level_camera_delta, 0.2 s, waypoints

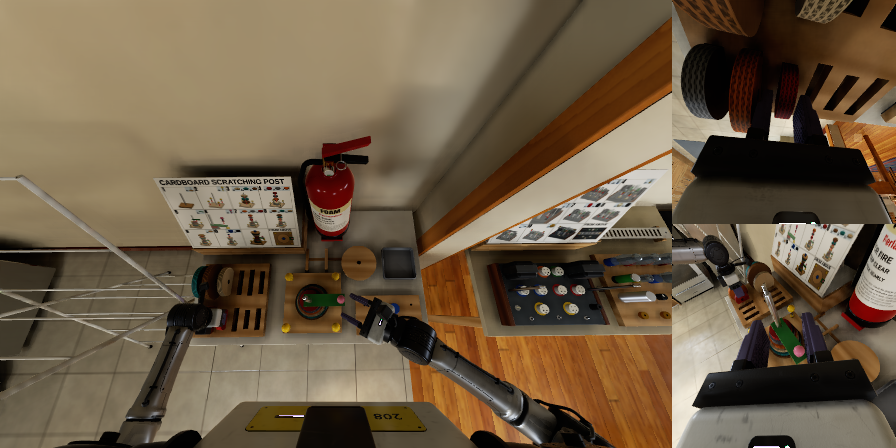R 40 631 9, -85 29 43, 45 -1 89, 42. L -421 863 -28, 1 100 -7, 100 -1 2, 28. Base. Head 0 69. Camera 914, 0 93 36, 100 0 0

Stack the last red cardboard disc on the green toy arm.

L500512499500500500500 B500500500
